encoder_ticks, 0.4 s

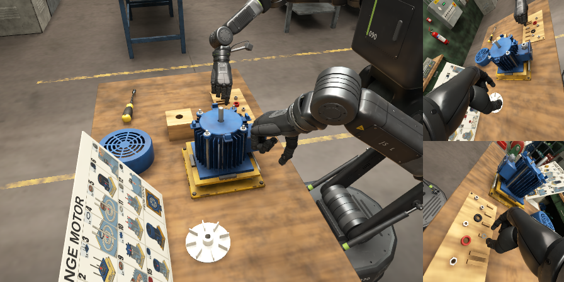R joints 75 55 -97 85 118 -48 -66, 469 -236 61, 0 0 -100, 18 98 0, 12, tips 15 28 124, 15 67 126, 7 43 74, -10 40 66, -21 39 60. L joints 50 50 -25 96 82 -87 -27, 495 282 243, 0 0 -100, -57 82 0, 22, tips 15 -21 124, 15 -72 125, 6 -44 74, -10 -40 66, -21 -39 59. Torso joints 306. Base. Camera 720 756 702, -15 -76 -64, -98 20 -1
2906,2669,948,3020,3387,1500,1293,12,15,28,124,15,67,126,7,43,74,-10,40,66,-21,39,60,2620,2613,1761,3136,2981,1054,1740,22,15,-21,124,15,-72,125,6,-44,74,-10,-40,66,-21,-39,59,306,0,0,2048

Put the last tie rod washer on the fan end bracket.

2860,2651,955,2990,3387,1524,1261,12,15,28,125,15,67,126,7,43,73,-10,40,66,-21,39,60,2620,2613,1761,3135,2981,1054,1740,22,15,-21,124,15,-73,125,6,-44,75,-10,-40,66,-21,-39,59,306,0,0,2048
